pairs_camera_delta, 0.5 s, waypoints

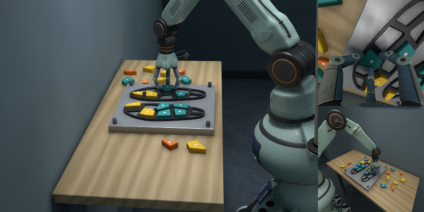R 35 -83 1698, 3 88 47, -9 47 -88, 40, tips 0 -27 145, 25 15 146, -24 14 146. Base. Camera 784, -4 -88 -47

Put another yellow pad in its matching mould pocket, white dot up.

position x=+0 y=-13 z=-3 rotation rx=+0.0 ry=+0.4 rz=+0.3 grip=+5 thumb thumb_x=+0 thumb_y=-4 thumb_z=+1 index index_x=+1 index_y=+1 index_z=+1 middle middle_x=-2 middle_y=+1 middle_z=+0 | base forward=+0 left=+0 turn_left=+0.0
